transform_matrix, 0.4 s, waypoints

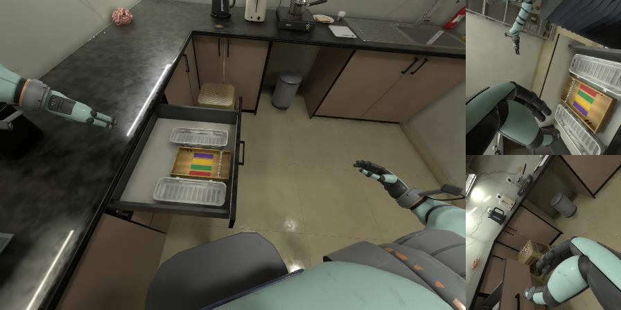R 262 -494 273, 66 75 0, 68 -59 -43, 30, tips 13 18 104, 18 61 105, 3 61 106. L 554 220 342, 38 -20 -90, 46 89 -1, 21, tips 13 -22 105, 18 -56 106, 4 -56 106. Base. Camera 161 -23 682, 51 -19 -84, -28 -96 5
right matrix: 0.324 0.679 0.658 0.262 -0.283 -0.594 0.753 -0.494 0.903 -0.430 0.000 0.273; gripper: 0.030; thumb: 0.013 0.018 0.104; index: 0.018 0.061 0.105; middle: 0.003 0.061 0.106
left matrix: -0.803 0.456 0.384 0.554 0.408 0.890 -0.204 0.220 -0.435 -0.008 -0.900 0.342; gripper: 0.021; thumb: 0.013 -0.022 0.105; index: 0.018 -0.056 0.106; middle: 0.004 -0.056 0.106
base: 0.000 0.000 0.000

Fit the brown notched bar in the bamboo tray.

right matrix: 0.324 0.679 0.658 0.262 -0.283 -0.595 0.753 -0.495 0.903 -0.430 -0.001 0.273; gripper: 0.031; index: 0.018 0.062 0.105
left matrix: -0.761 0.536 0.367 0.577 0.496 0.844 -0.205 0.316 -0.419 0.026 -0.908 0.414; gripper: 0.022; thumb: 0.013 -0.022 0.104; index: 0.018 -0.057 0.105; middle: 0.004 -0.057 0.105
